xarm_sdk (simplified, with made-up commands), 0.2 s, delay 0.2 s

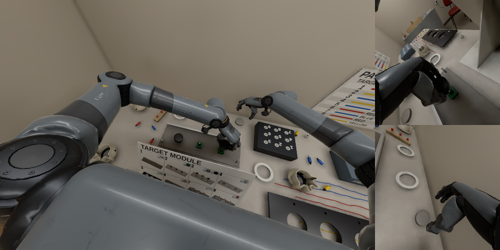R 658 -169 103, 0 0 -100, 62 78 0, 70, tips 16 3 124, 27 90 124, 6 90 125, -13 40 67. L 418 -86 109, 0 0 -100, 24 97 0, 43, tips 16 -14 123, 26 -75 124, 6 -74 124, -14 -43 56. Base. Head 17 57. Camera 117 20 688, 52 16 -84, 29 -96 0
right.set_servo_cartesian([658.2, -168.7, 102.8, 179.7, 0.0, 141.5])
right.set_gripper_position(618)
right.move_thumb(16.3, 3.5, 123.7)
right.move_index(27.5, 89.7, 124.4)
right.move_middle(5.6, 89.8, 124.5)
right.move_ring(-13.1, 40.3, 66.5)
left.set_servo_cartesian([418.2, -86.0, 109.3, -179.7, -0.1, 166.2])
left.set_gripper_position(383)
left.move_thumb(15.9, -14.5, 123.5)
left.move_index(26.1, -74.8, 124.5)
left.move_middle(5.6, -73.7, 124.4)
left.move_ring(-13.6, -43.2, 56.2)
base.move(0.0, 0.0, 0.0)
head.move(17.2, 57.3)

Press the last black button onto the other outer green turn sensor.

right.set_servo_cartesian([658.1, -168.6, 102.9, 179.7, 0.1, 141.5])
right.set_gripper_position(620)
right.move_thumb(16.4, 3.3, 123.6)
right.move_index(27.7, 89.9, 124.4)
right.move_middle(5.6, 90.0, 124.5)
right.move_ring(-13.2, 40.3, 66.6)
left.set_servo_cartesian([418.0, -86.2, 98.3, -179.7, -0.1, 166.2])
left.set_gripper_position(248)
left.move_thumb(18.8, -45.4, 116.5)
left.move_index(25.2, -58.4, 120.8)
left.move_middle(5.6, -58.2, 119.5)
left.move_ring(-13.5, -43.2, 56.2)
